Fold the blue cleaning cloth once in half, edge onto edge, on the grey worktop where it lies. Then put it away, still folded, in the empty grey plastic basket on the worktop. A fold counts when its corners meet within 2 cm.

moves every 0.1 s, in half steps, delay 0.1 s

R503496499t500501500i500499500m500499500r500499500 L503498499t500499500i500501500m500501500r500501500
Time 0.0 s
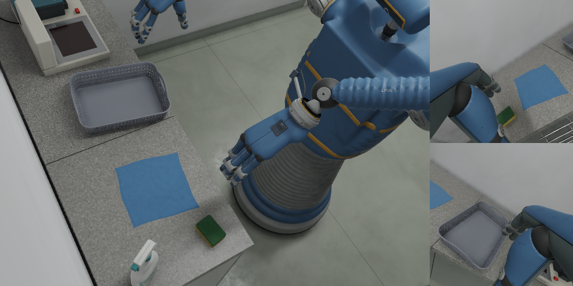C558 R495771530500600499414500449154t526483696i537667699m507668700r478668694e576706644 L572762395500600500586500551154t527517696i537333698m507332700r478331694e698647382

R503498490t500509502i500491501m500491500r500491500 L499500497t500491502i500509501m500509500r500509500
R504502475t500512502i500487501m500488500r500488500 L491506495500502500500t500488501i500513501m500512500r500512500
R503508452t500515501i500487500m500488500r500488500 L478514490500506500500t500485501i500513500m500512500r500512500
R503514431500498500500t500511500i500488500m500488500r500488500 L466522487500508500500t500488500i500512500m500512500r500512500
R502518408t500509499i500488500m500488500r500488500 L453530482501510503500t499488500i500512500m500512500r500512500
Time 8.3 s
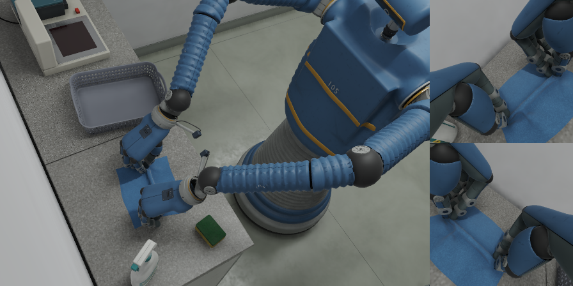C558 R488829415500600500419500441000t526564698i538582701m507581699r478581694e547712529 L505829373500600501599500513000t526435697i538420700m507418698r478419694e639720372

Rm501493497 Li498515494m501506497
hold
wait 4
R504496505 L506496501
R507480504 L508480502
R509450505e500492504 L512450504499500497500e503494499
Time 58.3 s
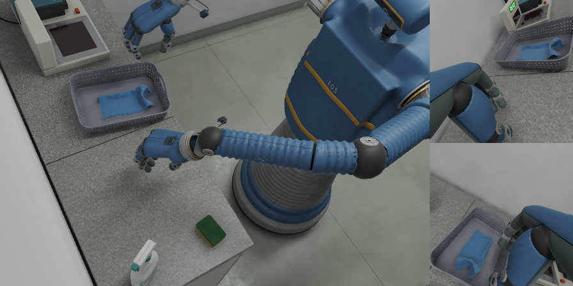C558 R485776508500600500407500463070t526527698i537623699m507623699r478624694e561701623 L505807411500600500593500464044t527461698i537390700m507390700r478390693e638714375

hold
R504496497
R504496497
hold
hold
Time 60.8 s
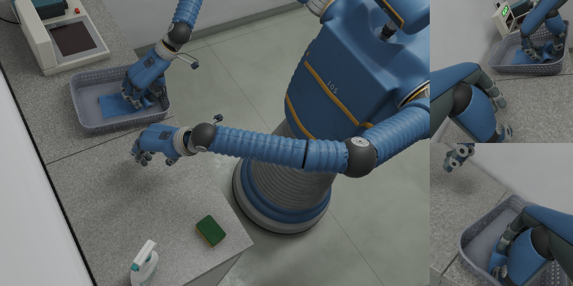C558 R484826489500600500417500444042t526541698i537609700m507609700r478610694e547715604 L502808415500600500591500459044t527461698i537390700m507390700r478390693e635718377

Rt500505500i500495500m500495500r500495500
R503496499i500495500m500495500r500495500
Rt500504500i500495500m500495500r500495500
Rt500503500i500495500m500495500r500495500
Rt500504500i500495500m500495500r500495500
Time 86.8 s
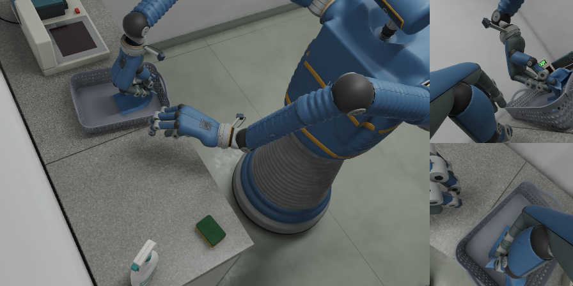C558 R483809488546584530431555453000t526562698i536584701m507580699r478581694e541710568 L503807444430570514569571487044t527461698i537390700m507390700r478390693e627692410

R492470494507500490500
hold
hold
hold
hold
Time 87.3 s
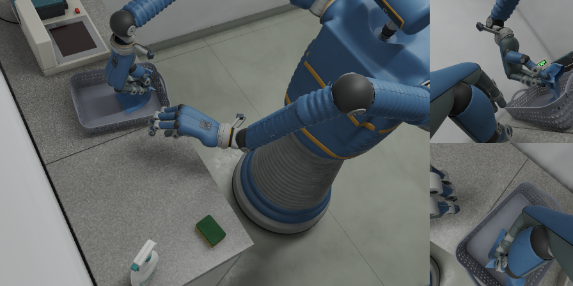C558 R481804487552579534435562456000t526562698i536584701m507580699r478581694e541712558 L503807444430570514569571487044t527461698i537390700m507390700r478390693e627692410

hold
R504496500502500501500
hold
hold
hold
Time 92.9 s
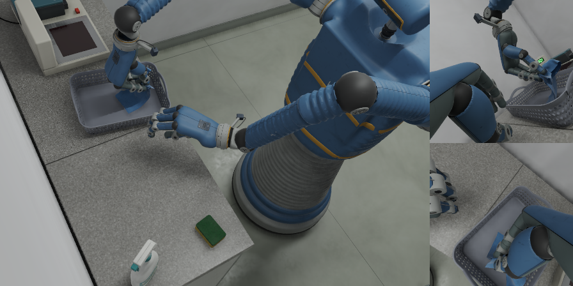C558 R479800487545584531430555454000t526562698i536584701m507580699r478581694e542708562 L503807442435574514573567484044t527461698i537390700m507390700r478390693e628690410

R483410493476506537500 L502488458491508475500
R472420489476506537500 L501490451491508470500
R458430482477506535500 L501490448489510469500
R438444476477506535500 L501490448489508469500
R423458470479506534500e498508504 L501490451491508470500
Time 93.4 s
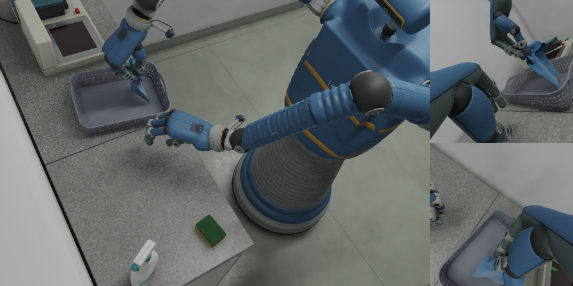C558 R471784484521597513417524451000t526562698i536584701m507580699r478581694e547697581 L504806434452587512584549475044t527461698i537390700m507390700r478390693e633684405

R423472470481506531500 L502490458492506473500
R431482472484504526500 L502492467493506478500
R439488474486504522500 L503492470495506484500
R436488475487504525500 L499490463494504486500e528640359
R427488470486504526500 L497488451493504483500e521652380
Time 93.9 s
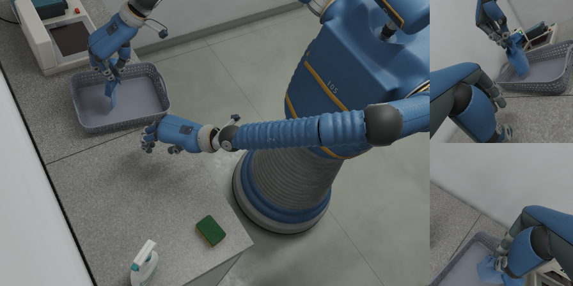C558 R454779477501600501412502452000t526562698i536584701m507580699r478581694e547697582 L504807426472596508590529468044t527460698i537390700m507390700r478390693e640690386

R427496470485504528500 L499488447493506478500
R444524477488504523500e483538473 L501492451495508475500
R476550489 L504496459495510475500
R517564507498502504500 L503494465495508479500
R546560520503502495500 L503494474496506482500
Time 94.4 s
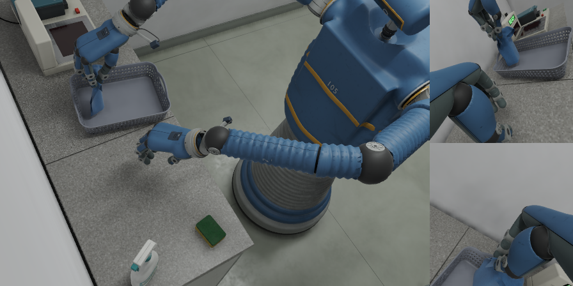C558 R441783471487599494412485455000t526562698i536584701m507580699r478581694e545700579 L505806414491600502592509462044t527461698i537390700m507390700r478390693e642712371

R569556528508500484500 L504494480496504486500
R576552527512500477500e493520496 L505494487496502491500
R578552528516498470500
R578556528518498466500
R578556528520496463500
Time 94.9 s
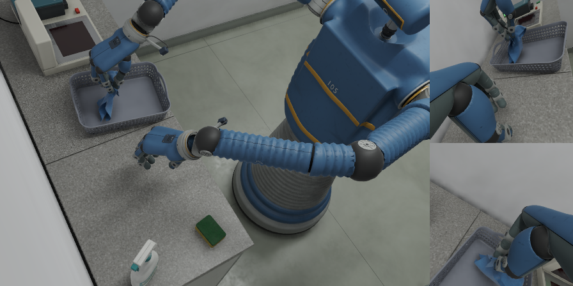C558 R455796477499600500411499454000t526562698i536584701m507580699r478580694e545701583 L505805411500600500591500459044t527460698i537390700m507390700r478390693e638716374

R581556527520498463500
R581554527521498461500e483536459
R581554527520498463500e483538459
R578554528520496463500e482542457
R572554527519496465500e483542452 L503496499
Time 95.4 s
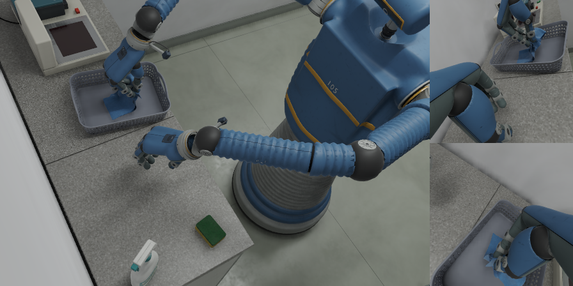C558 R473808484525596514415528455000t526562698i536584701m507580699r478580694e544705581 L505805411500600500591500459044t527460698i537390700m507390700r478390693e638715374

R559544520517498468500e483542448
R547536514515500472500
R536528510513500475500
R526522507511500479500
R516512504
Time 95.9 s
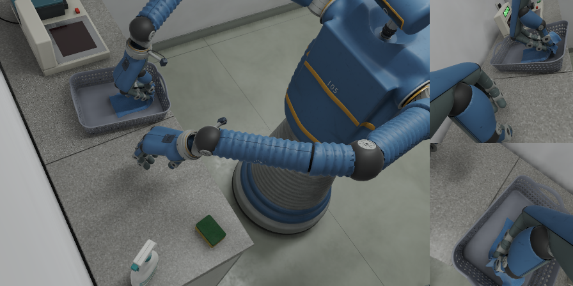C558 R484817489544586524424550458000t526562698i536584701m507580699r478580694e542710575 L505805411500600500591500459044t527460698i537390700m507390700r478390693e638715374

hold
hold
hold
hold
hold
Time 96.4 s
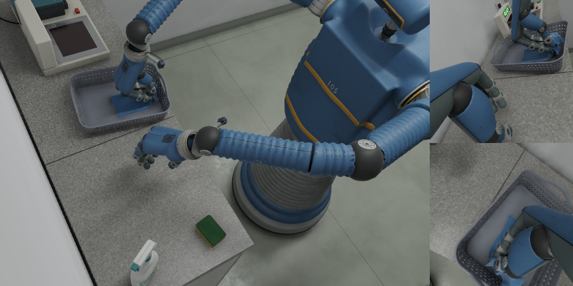C558 R486818490547584526426554459000t526562698i536584701m507580699r478581694e541712571 L505805411500600500591500459044t527460698i537390700m507390700r478390693e638715374

L505496498
L507496499
hold
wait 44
R503502499
R503510499498502504500
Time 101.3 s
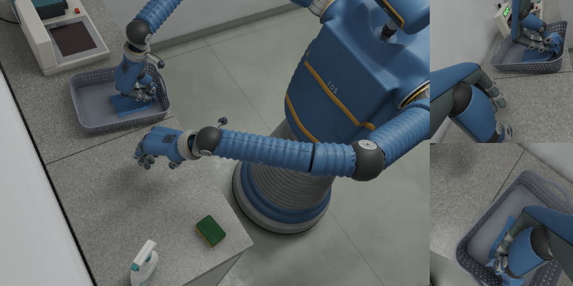C558 R486818490547584526426554459000t526562698i536584701m507580699r478581694e541712571 L505805411500600500591500459044t527460698i537390700m507390700r478390693e638715374

R501518498496502507500
R500520500493504512500
R498518499493504517500
R496516500491504520500
R495514497490502519500
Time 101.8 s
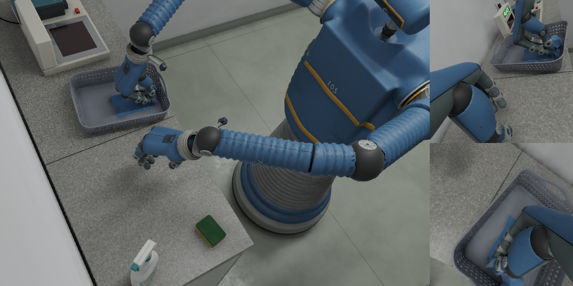C558 R485823489543587523423549459000t526562698i536584701m507580699r478581694e541712574 L505805411500600500591500459044t527460698i537390700m507390700r478390693e638715374

R495512497491502518500
R499508497
hold
hold
hold
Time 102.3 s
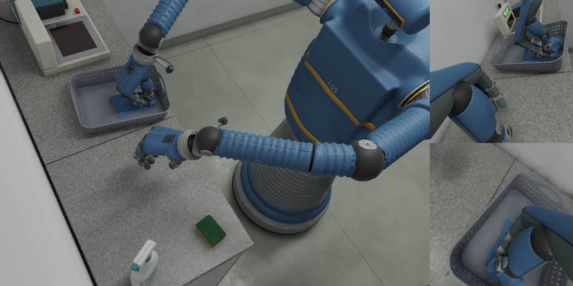C558 R483826488533593517417538458000t526562698i536584701m507580699r478581694e542710579 L505805411500600500591500459044t527460698i537390700m507390700r478390693e638715374

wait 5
R503496499499500502500
Re494520490
R503498499
R504502502
R504504502
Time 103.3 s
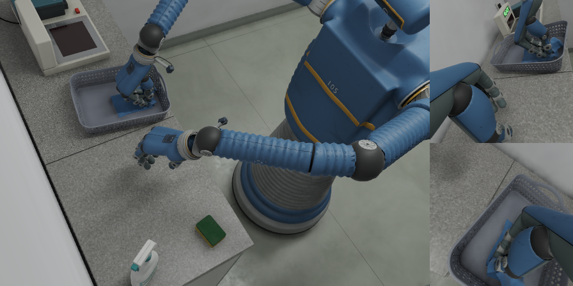C558 R483826488533593517417537458000t526562698i536584701m507580699r478580694e542711580 L505805411500600500591500459044t527460698i537390700m507390700r478390693e638715374

R504504500
R504502500
hold
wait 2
R496500498
R491498495
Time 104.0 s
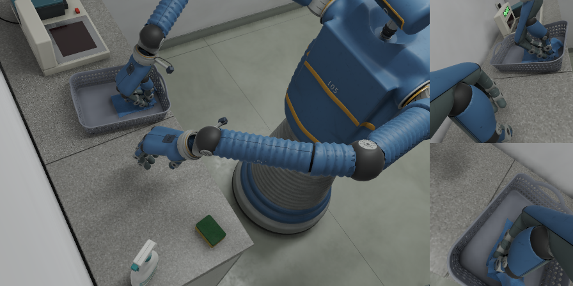C558 R483827488533593517417537458000t526562698i536584701m507580699r478580694e542712580 L505805411500600500591500459044t527460698i537390700m507390700r478390693e638715374

R484498492
R480498491
R479498489
R482498491
R489498494
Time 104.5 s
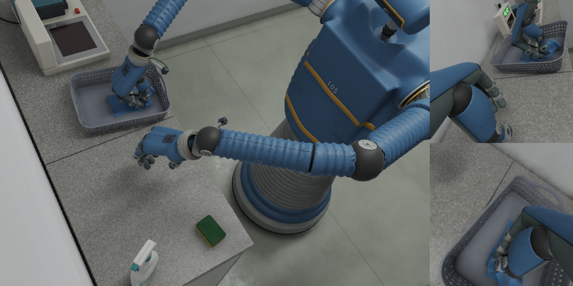C558 R478827486534593517418538458000t526562698i536584701m507580699r478581694e541713577 L505805411500600500591500459044t527460698i537390700m507390700r478390693e638715374

R496498498
hold
hold
hold
hold
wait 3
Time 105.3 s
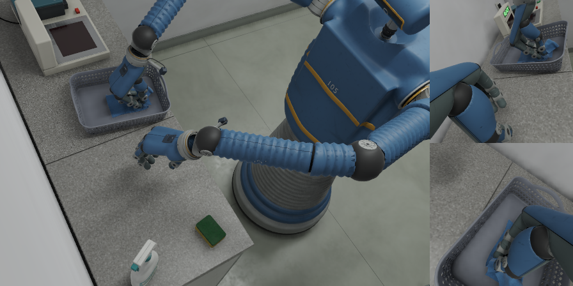C558 R477827486533593517417537458000t526562698i536584701m507580699r478581694e541713575 L505805411500600500591500459044t527460698i537390700m507390700r478390693e638715374

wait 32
R496498498
R488498496
R480498491
R474500489
R471498487
R470498488
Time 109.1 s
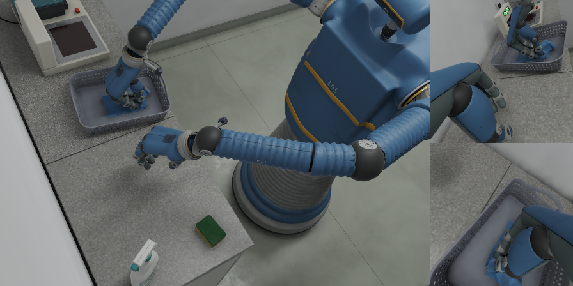C558 R473827484534593517418538458000t526562698i536584701m507580699r478580694e540715572 L505805411500600500591500459044t527460698i537390700m507390700r478390693e638715374

R475498491e491534457
R480498494e494532465
R492492498
R504484502
R518482505498500504500
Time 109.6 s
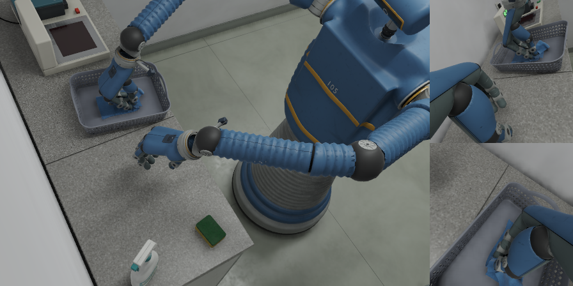C558 R468827483534593517418538458000t526562698i536584701m507580699r478581694e540718567 L505805411500600500591500459044t527460698i537390700m507390700r478390693e638715374

R528482511497500505500
R534486513498500508500
R538492514495500509500
R538494514495500509500
R538496514496500507500e505496530
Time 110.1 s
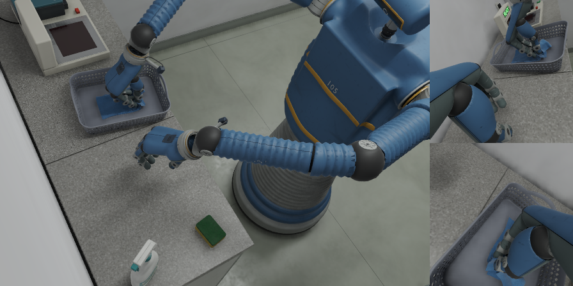C558 R473825485528595515416532457000t526562698i536584701m507580699r478581694e541712575 L505805411500600500591500459044t527460698i537390700m507390700r478390693e639715374

R534494513497500505500e502502522
R529494509498500504500
R521496507499500502500
hold
hold
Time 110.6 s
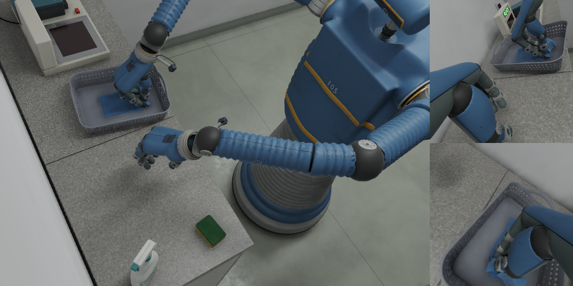C558 R479825487524596512414527456000t526562698i536584701m507580699r478580694e543709583 L505805411500600500591500459044t527460698i537390700m507390700r478390693e638715374

hold
hold
hold
hold
hold
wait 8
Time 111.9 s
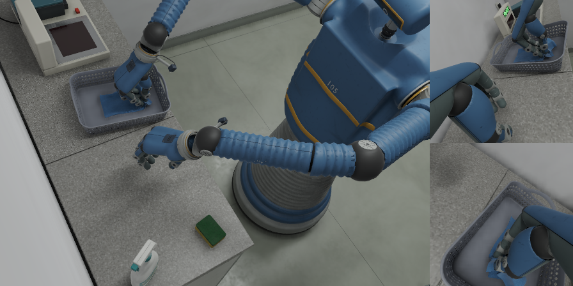C558 R479825487525596513414528456000t526562698i536584701m507580699r478581694e543709583 L505805411500600500591500459044t527460698i537390700m507390700r478390693e638715374

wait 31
R505498503497500505500
R508500502494500511500
R512502504492500516500
R513500505492500516500t503528490i500480493
Rt503518493i500489495m500500498r500506500
Rt501499497i500506498m500513500r500515501
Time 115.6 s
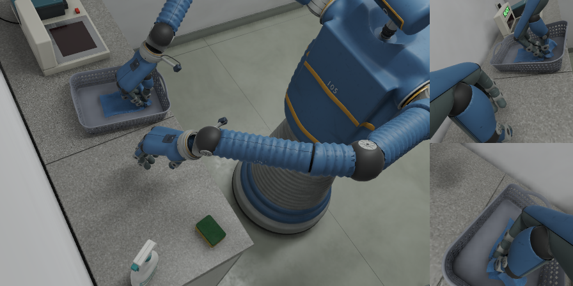C558 R479826488517598509413519456000t526562699i537584701m507580699r478580694e544708587 L505805411500600500591500459044t527460698i537390700m507390700r478390693e638715374

Rt500486499i499512498m500522501r500521500
Rt501484500i500520499m500520501
Rt500486502i500518500m500511501r500510499
Rt500495500i500509500r500504500
R504494500t500499500i500502500
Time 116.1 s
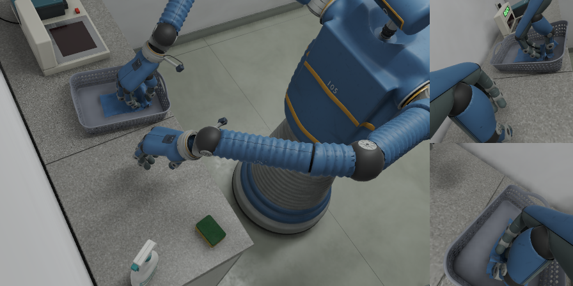C558 R480826488516598508412517455031t526546698i537602700m507603699r478603694e544707588 L505805410500600500591500459044t527460698i537390700m507390700r478390693e638715374

hold
hold
Rt500501500i500499500
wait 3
R504494500t500496500i500504500m500504500r500504500
R504484500501500503500
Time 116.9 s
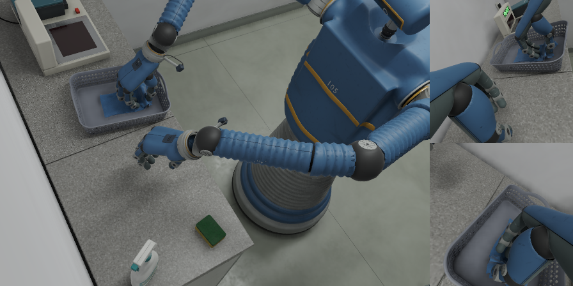C558 R480826488516598508412517455032t526546698i537604700m507604700r478605694e544707588 L505805411500600500591500459044t527460698i537390700m507390700r478390693e638715374

R504470500499500506500
R506444501495500509500
R508422502494500511500t500496500i500504500m500504500r500504500e511480522
R507406504493500512500t500488500i500512500m500512500r500512500e514476528
R508402506495502513500t500485500i500514500m500514500r500514500e516476529
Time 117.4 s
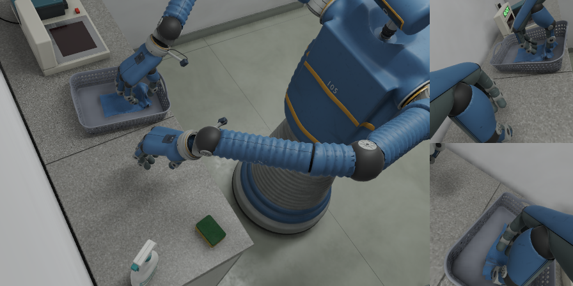C558 R480817488510599505411511455044t526540698i537610700m507610700r478611694e546704592 L505805411500600500591500459044t527460698i537390700m507390700r478390693e638715374

R510402515496502512500t500489500i500510500e518474530
R513398523498504508500e521474534
R515390535497506505500
R517382545498508504500
R517384552499510502500 L504496500500500500500
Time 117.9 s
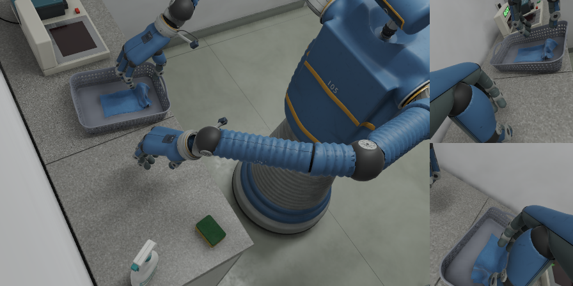C558 R481795492501600500410501457070t526527698i537622700m507623700r478624694e552697604 L505805411500600500591500459044t527460698i537390700m507390700r478390693e638715374

R518394551500508500500e528480537
R515418540503506499500e519488524
R512444529503504499500
R506470514
hold
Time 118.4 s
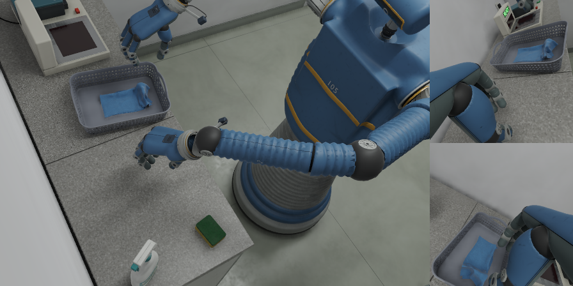C558 R484777501499600499407499462070t526527698i537623700m507623700r478624694e560693615 L505805411500600500591500459044t527460698i537390700m507390700r478390693e638716374

hold
R504496500
hold
hold
hold
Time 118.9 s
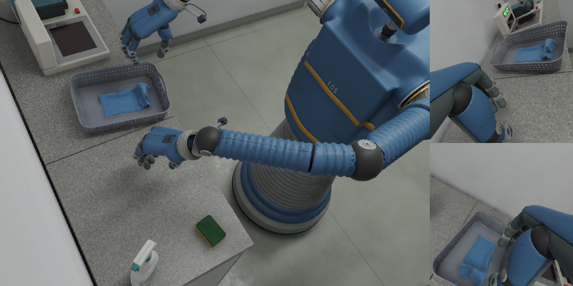C558 R484776501500600500407500462070t526527698i537623700m507623700r478624694e560692615 L505805411500600500591500459044t527460698i537390700m507390700r478390693e638716374

hold
hold
hold
hold
hold
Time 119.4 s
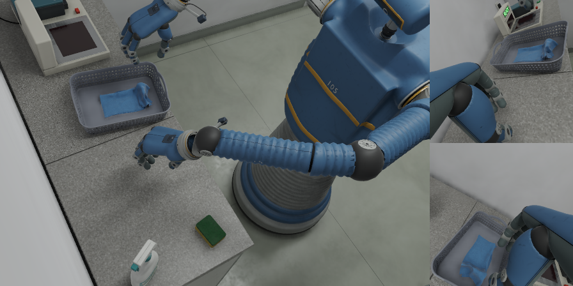C558 R484776501500600500407500462070t526527698i537623700m507623700r478624694e560692615 L505805411500600500591500459044t527460698i537390700m507390700r478390693e638716374

hold
hold
